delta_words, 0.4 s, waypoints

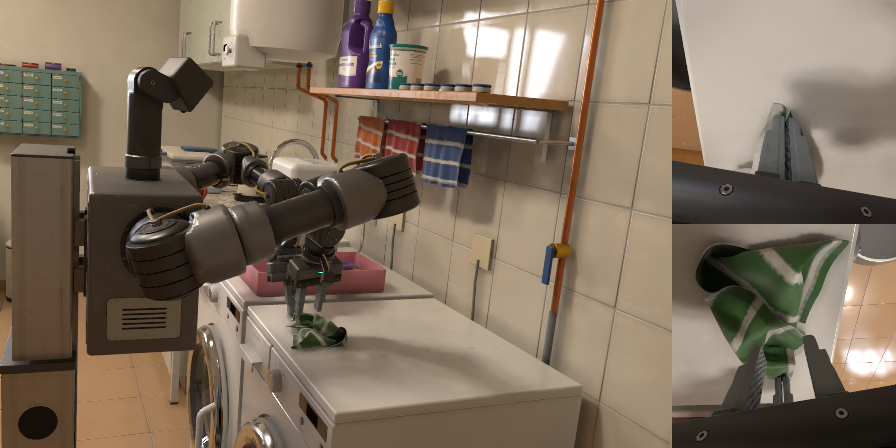R -23 451 1409, -8 95 30, -86 8 -50, 37. L -63 506 1542, 14 96 -22, 93 -5 37, 2. Base. Camera 1375, 2 18 98, 100 -8 0

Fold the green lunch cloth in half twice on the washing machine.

R left 10 down 19 away 21 tipnear 3 cw 4 tipright 2 L right 0 open 2 B500500500
